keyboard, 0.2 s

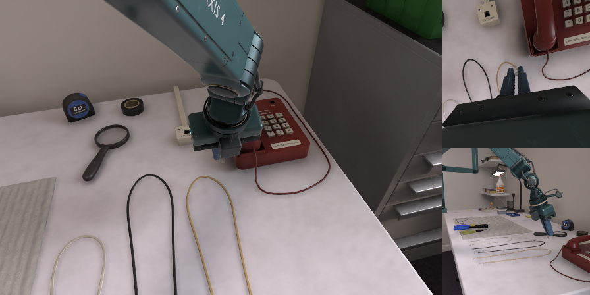R -11 394 419, -9 92 38, 97 0 22, 8. Camera 489, -2 67 74, 100 3 0

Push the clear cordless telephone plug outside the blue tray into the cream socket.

> a28 f3 w38 x8
